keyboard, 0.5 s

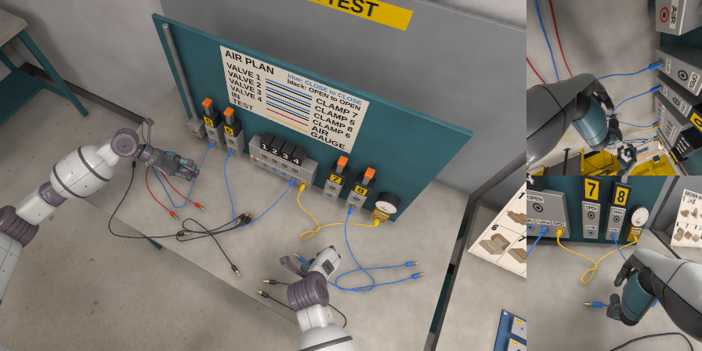R 135 1096 268, -18 95 26, 84 1 54, 8, tips 24 38 133, 26 79 136, 9 54 93. L -260 1020 564, 96 3 -29, 3 -100 -2, 9, tips 24 -37 133, 26 -79 135, 9 -54 93. Base. Camera 1949, -3 88 47, 100 3 0

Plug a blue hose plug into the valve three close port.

R> a14 f13 s3 q6 l1 x1 L> a19 r1 w11
